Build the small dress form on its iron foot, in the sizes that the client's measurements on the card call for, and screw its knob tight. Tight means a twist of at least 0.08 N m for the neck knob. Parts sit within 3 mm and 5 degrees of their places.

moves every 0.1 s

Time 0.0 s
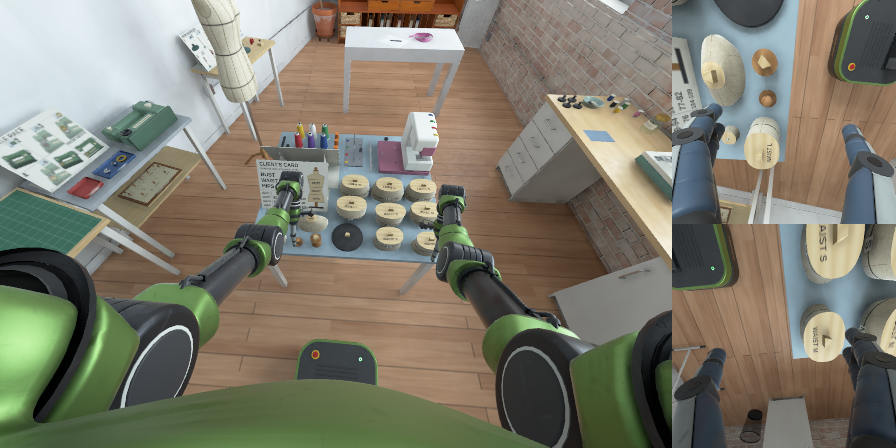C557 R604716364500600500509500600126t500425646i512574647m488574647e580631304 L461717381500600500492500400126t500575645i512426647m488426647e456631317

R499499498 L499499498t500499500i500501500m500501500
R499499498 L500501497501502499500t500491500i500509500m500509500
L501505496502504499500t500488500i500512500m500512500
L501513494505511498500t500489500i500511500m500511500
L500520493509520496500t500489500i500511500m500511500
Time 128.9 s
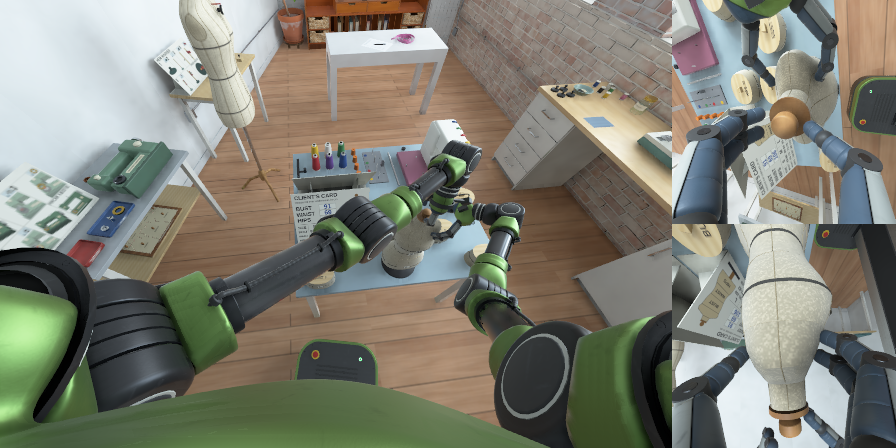C557 R594686367419557490512500401072t500454645i512545647m488540647e591641285 L581661365502596529491529405042t500530646i512472647m488471647e516597309

L500499498500423500500
L501499499500423500500
L501499500500423499500
L500499501501423499500
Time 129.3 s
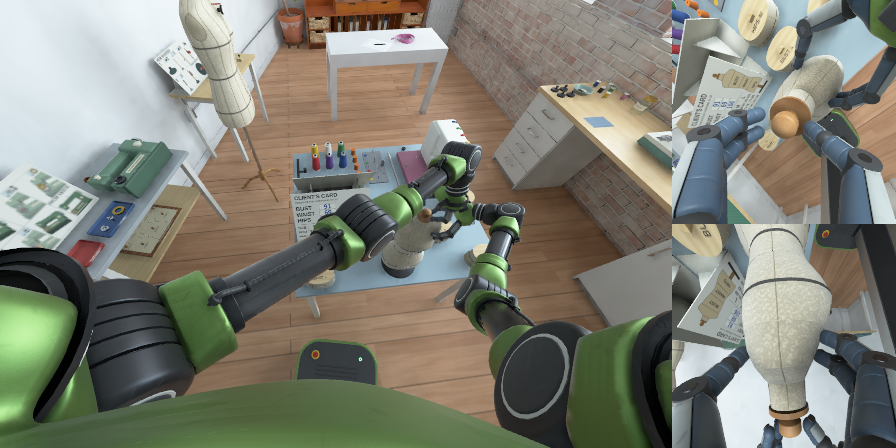C557 R594686367419557490512500401072t500454645i512545647m488540647e591641285 L582661365478595520568530433042t500530646i512472647m488471647e516596309

L499499501501423499500t500498499i500502499m500502499
L499500501501423499500t500494499i500505499m500505499
L499501501501429499500t500499500i500501500m500501500
L499503501501441499500t500496500i500503500m500503500
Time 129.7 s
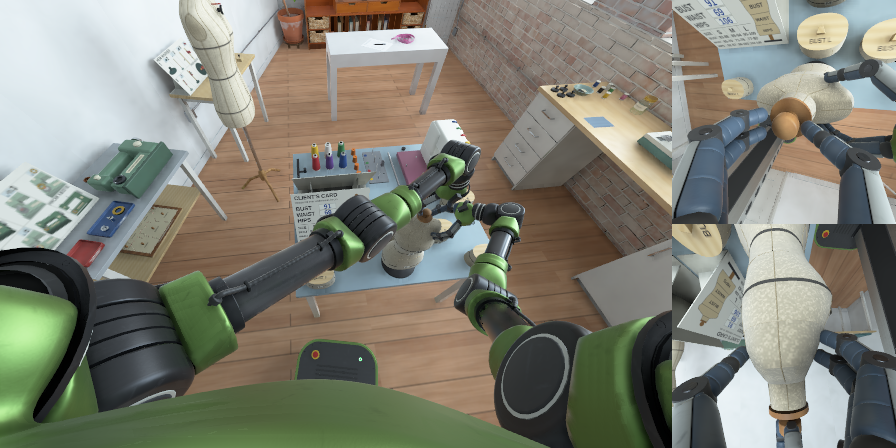C557 R594686367419557490512500401072t500454645i512545647m488540647e591641285 L582662366470595496595530510035t500527645i512474646m488474646e516597309

L499502500501459499500t500499500i500501500
L499501499501477500500t500497500i500502500
Lt500501500i500499500m500499500
L498499498500497500500t500497500i500503500m500503500
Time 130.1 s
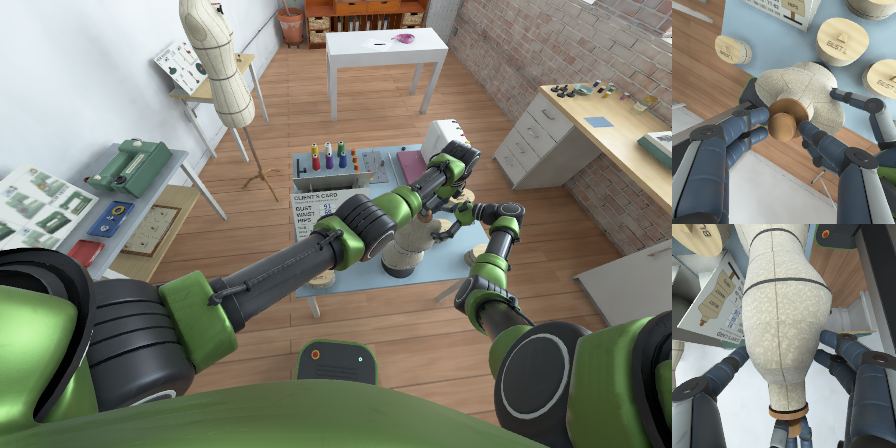C557 R594686367419557490512500401072t500454645i512545647m488540647e591641285 L582663366474595486585530543032t500525645i512475646m488475646e516596309

Lt500501500i500500501m500501500
L497499498t500501501
Lt500497501i500504500m500503500
Li500506500m500504501
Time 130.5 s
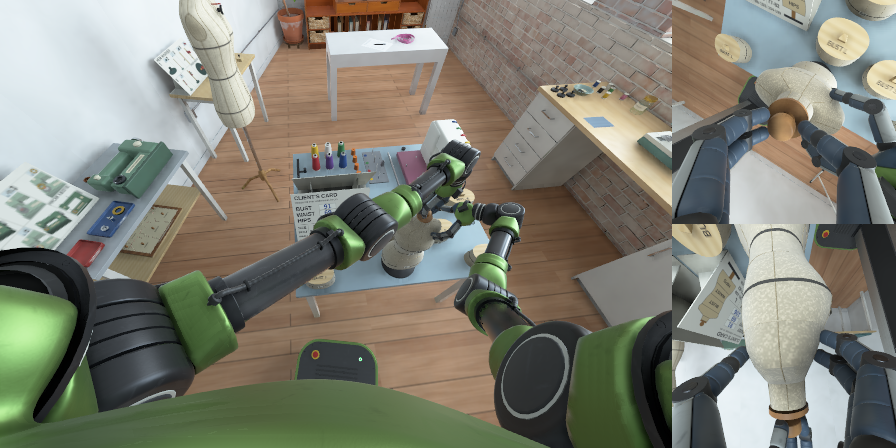C557 R594686367418557490512500401072t500454645i512545647m488540647e591641285 L582662366474595486585530544029t500523646i512477647m488477646e516596309

Lt500495500m500504500
Lt500494500i500506500m500505500
L497499497500502500500t500498499i500502499m500501499
L497499497500513500500t500495498i500505498m500504499
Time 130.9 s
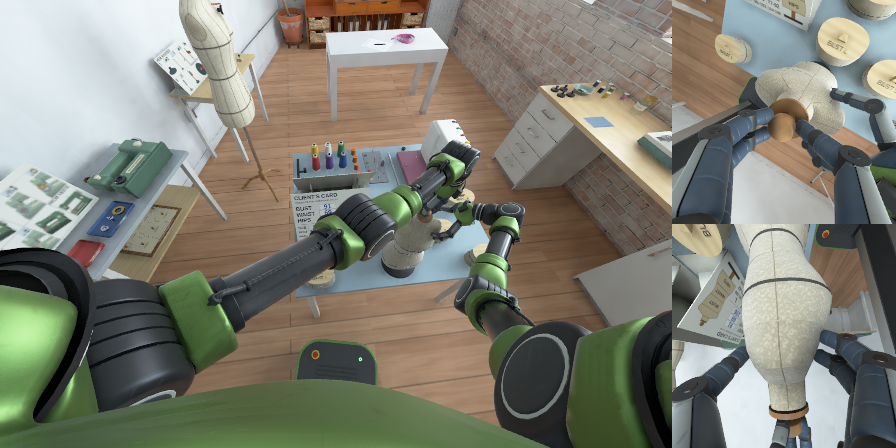C557 R594686367418557490512500401072t500454645i512545647m488540647e591641285 L582663366474595486586530542024t500521646i512480647m488479647e516596309

L498499496500527500500t500491496i500507497m500507497
L498499495500546500500t500489496i500509497m500509497
L498499494500561499500
L497499494499571499500m500508498
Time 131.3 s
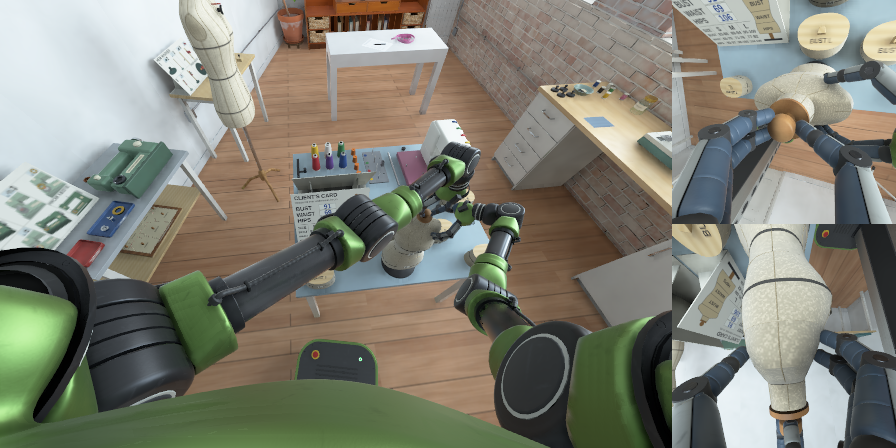C557 R594686367418557490512500401072t500454646i512545647m488540647e591641285 L582663365470595502595530493021t500520645i512482646m488480646e516596309

L496499494499575499500
L496499494499577499500
L495499495499577499500
L495499495499577499500
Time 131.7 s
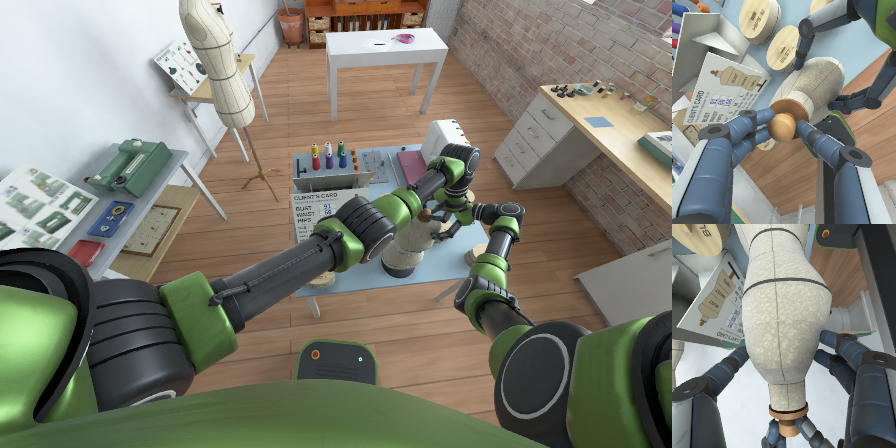C557 R594686367418557490512500401072t500454645i512545647m488540647e591641285 L582663365482595524555530422021t500520645i512482646m488480646e516598309

L494499496499577500500
L493499497498577500500
L493499498498577500500
L493499499499577500500
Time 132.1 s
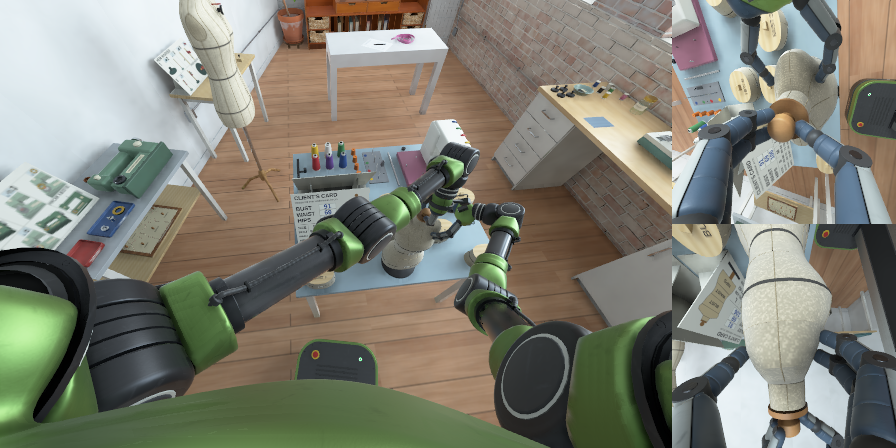C557 R594686367418557490512500401072t500453645i512545647m488539646e591641285 L581663365508596528474529408021t500519645i512482646m488480646e516598309

Rt500511499i500492499m500493500 L493499499499577500500
L494499500500577501500
L495499501500577501500
L496499501500577501500
